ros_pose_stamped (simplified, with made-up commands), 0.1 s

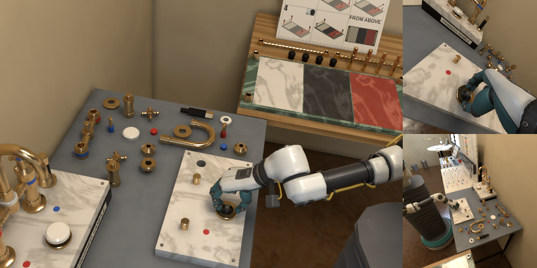R 302 -359 54, 4 -2 -100, 94 -34 4, 32, tips 15 23 124, 23 70 125, 7 70 125, -10 40 65, -21 39 59. Base. Camera 504 299 938, -12 -72 -69, -99 9 8
pose: {position: {x: 0.3018, y: -0.3593, z: 0.0540}, orientation: {x: 0.819, y: 0.573, z: 0.012, w: 0.018}}
gripper: {position: 0.0320}
thumb: {thumb_x: 0.0147, thumb_y: 0.0230, thumb_z: 0.1239}
index: {index_x: 0.0234, index_y: 0.0698, index_z: 0.1252}
middle: {middle_x: 0.0066, middle_y: 0.0700, middle_z: 0.1249}
ring: {ring_x: -0.0099, ring_y: 0.0403, ring_z: 0.0652}
little: {little_x: -0.0211, little_y: 0.0388, little_z: 0.0588}
base: {forward: 0.0000, left: 0.0000, turn_left: 0.000}

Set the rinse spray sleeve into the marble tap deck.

pose: {position: {x: 0.3021, y: -0.3595, z: 0.0591}, orientation: {x: 0.819, y: 0.573, z: 0.012, w: 0.018}}
gripper: {position: 0.0317}
thumb: {thumb_x: 0.0147, thumb_y: 0.0232, thumb_z: 0.1239}
middle: {middle_x: 0.0066, middle_y: 0.0707, middle_z: 0.1249}
ring: {ring_x: -0.0100, ring_y: 0.0400, ring_z: 0.0653}
little: {little_x: -0.0210, little_y: 0.0388, little_z: 0.0592}
base: {forward: 0.0001, left: -0.0001, turn_left: 0.000}
